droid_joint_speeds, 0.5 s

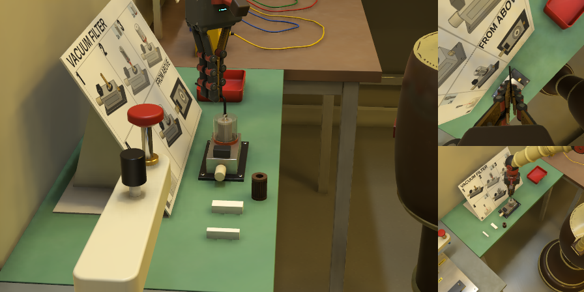R joints -32 14 30 94 3 40 64, 503 304 125, 0 5 -100, -58 -81 -4, 2. Torso joints 257. Camera 76 1458 616, 31 -84 -44, -94 -33 -1

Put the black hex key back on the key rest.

[0.00, -0.03, 0.01, 0.04, -0.01, -0.02, 0.27, 1.00, 0.000]
